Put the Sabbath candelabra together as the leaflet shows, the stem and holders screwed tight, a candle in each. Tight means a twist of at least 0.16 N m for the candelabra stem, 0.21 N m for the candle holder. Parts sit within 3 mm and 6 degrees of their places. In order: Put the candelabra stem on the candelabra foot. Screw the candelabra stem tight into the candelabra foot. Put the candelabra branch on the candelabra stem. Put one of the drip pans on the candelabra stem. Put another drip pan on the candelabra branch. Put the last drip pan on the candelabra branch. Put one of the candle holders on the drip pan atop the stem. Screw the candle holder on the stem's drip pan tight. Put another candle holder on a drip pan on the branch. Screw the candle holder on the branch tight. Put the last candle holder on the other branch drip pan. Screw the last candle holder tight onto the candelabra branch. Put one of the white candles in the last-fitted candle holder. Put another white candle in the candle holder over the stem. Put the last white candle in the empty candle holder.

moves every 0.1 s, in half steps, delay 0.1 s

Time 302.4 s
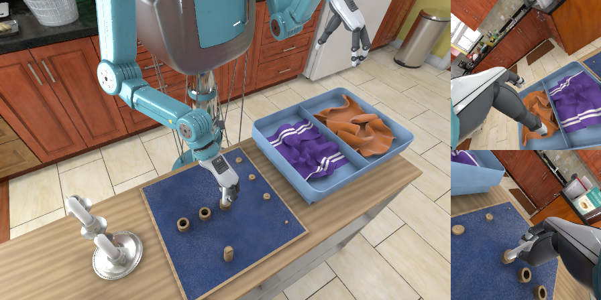C550 R501655344500600500565500424011t515535623i524560625m508561625e426600404 L578585413500600500431500572096t515512623i521394624m504394625e554592477

Rt503521492i497490496m498489495
R500496500t502516494i498492497m500492497
R500478500t502514495m500493497
R498456500
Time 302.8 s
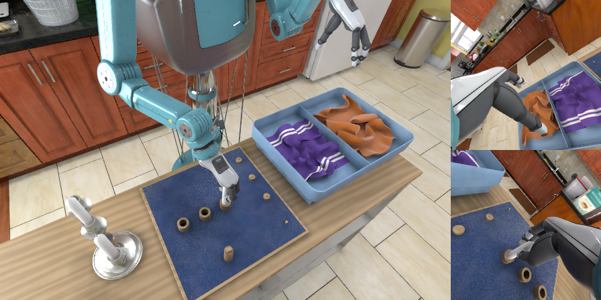C550 R501654344500600500565500424011t515535623i524561625m506560625e426600404 L578585413500600500431500572096t515512623i521394624m504394625e554592477

R484442497t502515495m500492497
R461438490500496500500t502518494i498490497m500491496
R427442482500484500500t503520492i498489496m500490495
R400446476500472500500t503521492
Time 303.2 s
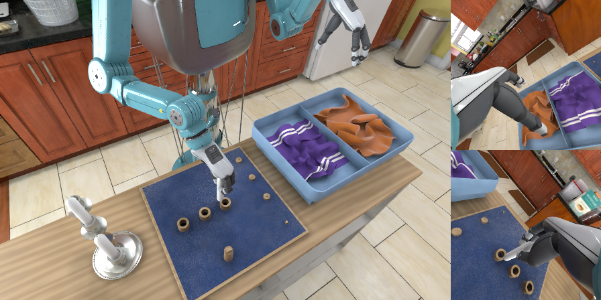C550 R496642343500600500567500426011t515534624i524560625m506560625e421598402 L578585413500600500431500572096t515512623i521394624m504394625e554592477

R386448473500468500500
R384448473502468500500
R386448473502470500500
R386448471500472500500
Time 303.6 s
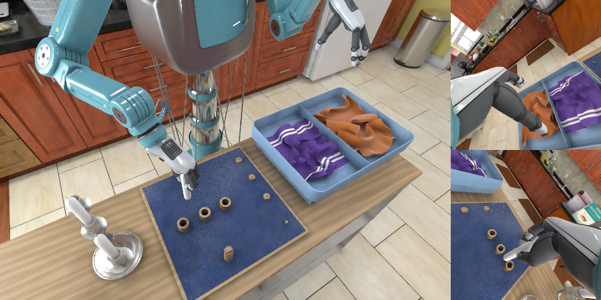C550 R472631338500600500582500442011t515534624i524560625m507560625e397584395 L578585413500600500431500572096t515512623i521394624m504394625e554592477

R384448469500472500500e430416496
R384446467500472500500e450438507
R386446467500472500500e467456510
R386446469502472500500e476466505
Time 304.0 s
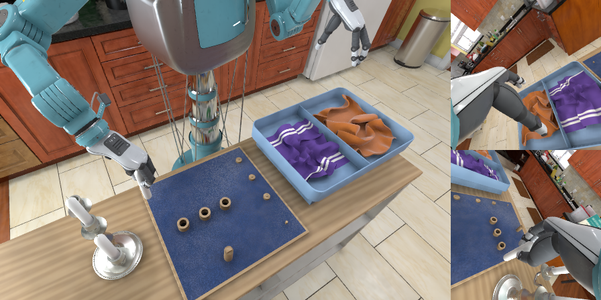C550 R448620332500600499592499460011t515534624i524560625m507560625e382567394 L578585413500600500431500572096t515512623i521394624m504394625e554592477

R382446471502472502500
R382448473500472502500
R388452475500472502500
R398462478502474502500
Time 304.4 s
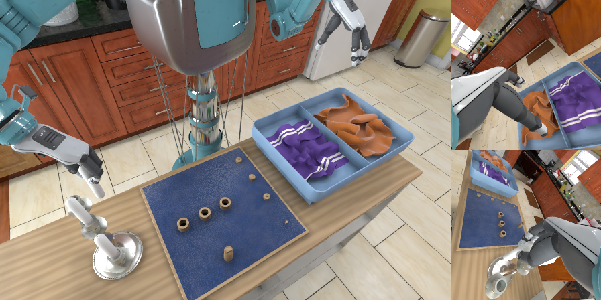C550 R424609326501600499598499480011t515534624i524560625m507560625e378561395 L578585413500600500431500572096t515512623i521394624m504394625e554592477

R431490484502482502500
R463518492500490502500
R484522497
hold
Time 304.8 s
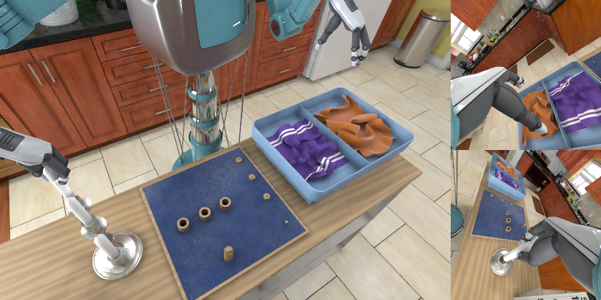C550 R411607323500600500600500492011t515534624i524560625m507560625e378557391 L578585413500600500431500572096t515512623i521394624m504394625e554592477

hold
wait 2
R500502500
R498504502502500496500
R496508502
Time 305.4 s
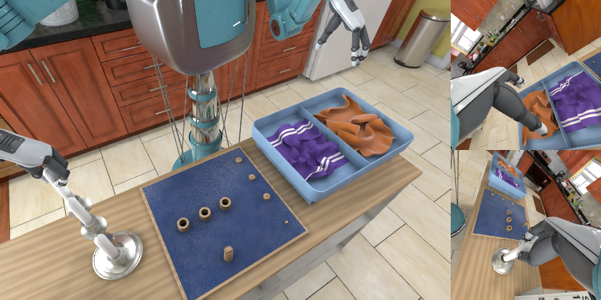C550 R411608323500600500600500492011t515534624i524560625m507560625e379558391 L578585413500600500431500572096t515512623i521394624m504394625e554592477

R498510502
R500512500
R500512500
R500510500
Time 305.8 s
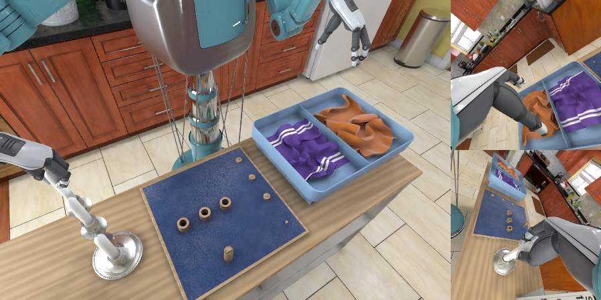C550 R411610323502600500600498492011t515534624i524560625m507560625e379559391 L578585413500600500431500572096t515512623i521394624m504394625e554592477

R500508500
R500508500
R500510500
R500510500
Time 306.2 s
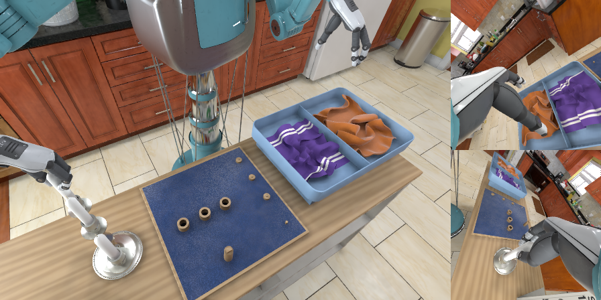C550 R411612323502600500600498492011t515534624i524560625m507560625e379559391 L578585413500600500431500572096t515512623i521394624m504394625e554592477

R500510500
R498508500
R498508500
R500510500
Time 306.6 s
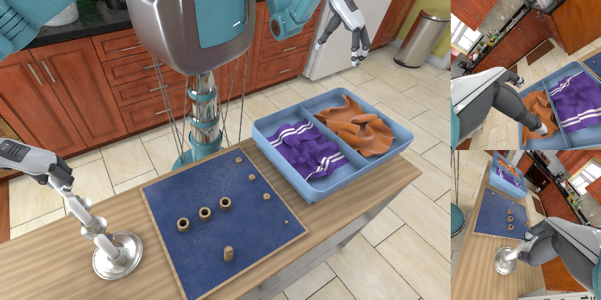C550 R411614323502600500600498492011t515534624i524560625m507560625e380560391 L578585413500600500431500572096t515512623i521394624m504394625e554592477

R500510500
R498510500
R498510500
R500510500
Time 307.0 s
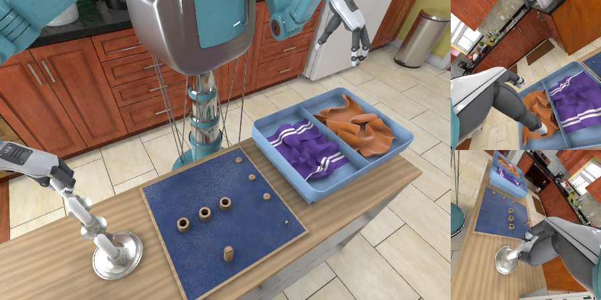C550 R410616323502600500600498492011t515534624i524560625m507560625e380561391 L578585413500600500431500572096t515512623i521394624m504394625e554592477

R500508500
R498500500
hold
hold
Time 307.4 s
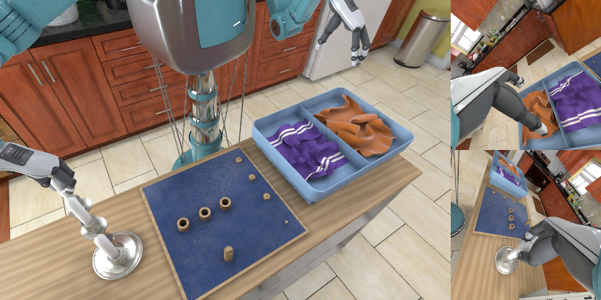C550 R410617323502600500600498492011t515534624i524560625m507560624e380561391 L578585414500600500431500572096t515512623i521394624m504394625e554592477

R500500500
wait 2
Rt501514495i499493498m499493497
Rt500503499i500498499m500498499
Rt500499500i500501500m500501500
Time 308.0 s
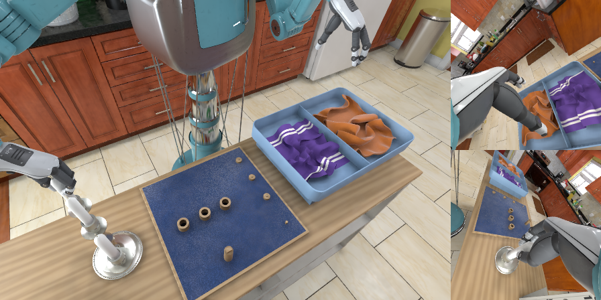C550 R410617323502600500600498492011t515534624i524560625m507560624e380561391 L578585413500600500431500572096t515512623i521394624m504394625e554592477

Rt500499500i500502500m500502500
Rt500498500i500502500m500502500
Rt500498500i500502500m500503500
Rt500492500i499507500m500507500
Rt500491500i499509500m500509500
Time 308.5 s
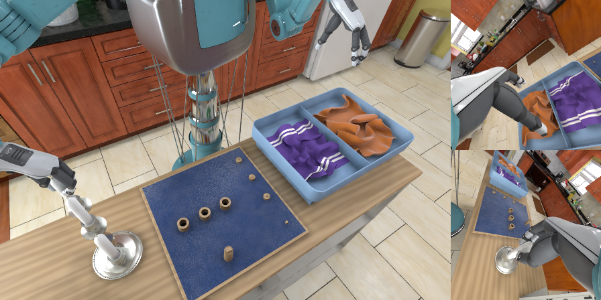C550 R410617323502600500600498492017t515531624i524563625m507563625e380561391 L578585413500600500431500572096t515512623i521394624m504394625e554592477

hold
Ri500504500
Rt500498500
hold
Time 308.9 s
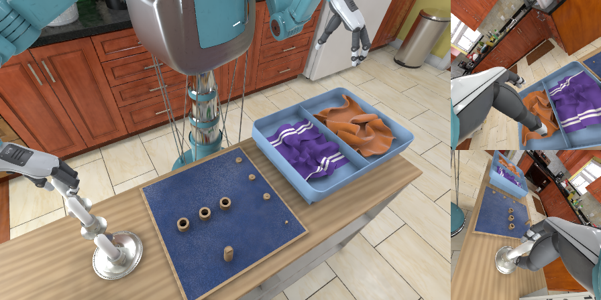C550 R410617323502600500600498492035t515522624i524572625m507572625e380561391 L578585413500600500431500572096t515512623i521394624m504394625e554592477

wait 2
R502480500
R502458502
R502440502
R502432506
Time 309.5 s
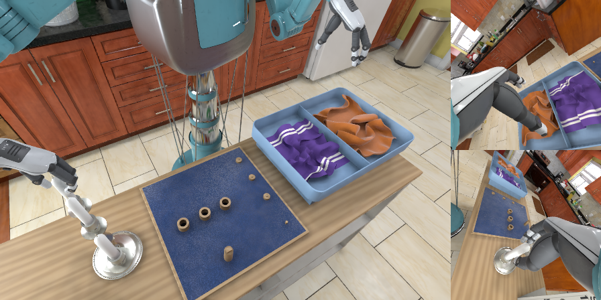C550 R411613323502600500600498492035t515522624i524572625m507572625e380560391 L578585413500600500431500572096t515512623i521394624m504394625e554592477

R510440533500500502500
R518456569500500504500
R524468593e477518576
R528472598500500500500e481518579
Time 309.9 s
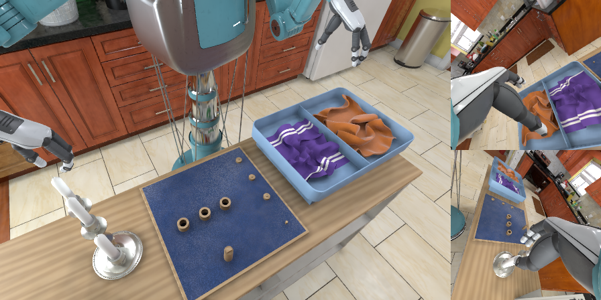C550 R413600330500600500600500492035t515522624i524572625m507572625e376559398 L578585413500600500431500572096t515512623i521394624m504394625e554592477

R530478594e489520577
R527482586e504536568
R520488569e509536552
R513492547
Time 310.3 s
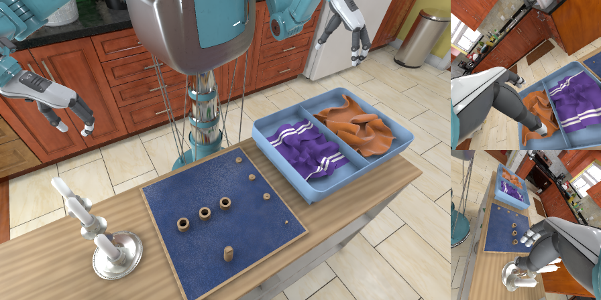C550 R418595350499600499600501492035t515522624i524572625m507572625e374564414 L578585413500600500431500572096t515512623i521394624m504394625e554592477

R507498524
hold
hold
R500500500
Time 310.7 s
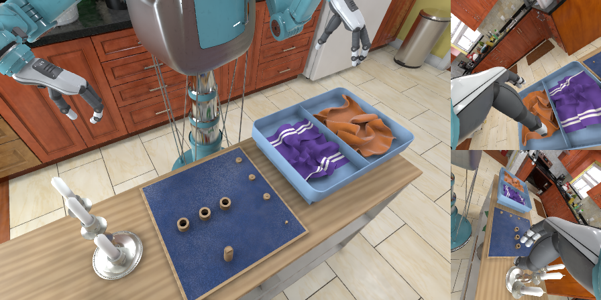C550 R420594356500600499600500492035t515522624i524572625m507572625e374567419 L578585413500600500431500572096t515512623i521394624m504394625e554592477

hold
hold
hold
hold
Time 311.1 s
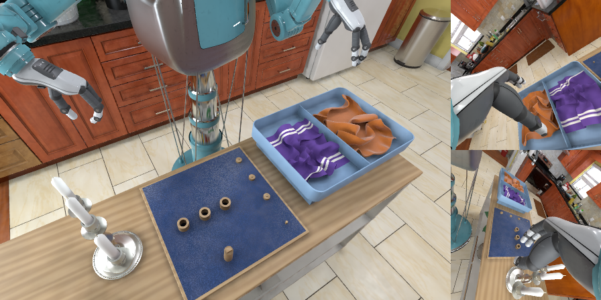C550 R420594356500600500600500492035t515522624i524572625m507572625e374567419 L578585413500600500431500572096t515512623i521394624m504394625e554592477

hold
hold
hold
